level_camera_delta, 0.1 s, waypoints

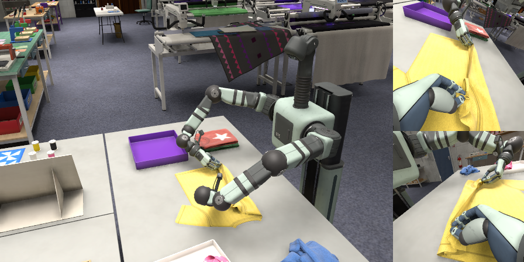R 84 856 1404, 79 55 26, 22 14 -97, 1, tips 14 37 102, 17 50 105, 4 51 105, -10 49 103. L 110 849 1111, 84 47 27, 49 -44 -75, 0, tips 12 -41 100, 18 -51 106, 3 -50 106, -11 -47 102. Base. Camera 893, -1 44 90, 100 3 0

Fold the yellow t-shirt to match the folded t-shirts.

R498500501500501501518t498487503i500502500m500502500r500504500 L498501498500501500515t502517505i500499499m501498499r500495500 B499500500
